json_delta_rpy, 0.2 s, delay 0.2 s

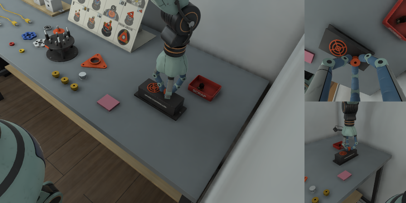R 495 -146 73, 0 0 -100, 16 -99 0, 20, tips 0 -18 147, 16 9 147, -16 9 146. Base. Camera 65 -444 565, 53 44 -73, 69 -72 7

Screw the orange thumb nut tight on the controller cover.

{"arm": {"position": {"x": -0.2, "y": 0.1, "z": -0.5}, "rotation": {"roll": 0.2, "pitch": -0.4, "yaw": -22.3}, "grip": 0.04, "thumb": {"thumb_x": 0.0, "thumb_y": 1.1, "thumb_z": -0.1}, "middle": {"middle_x": 1.1, "middle_y": 0.1, "middle_z": -0.7}}}
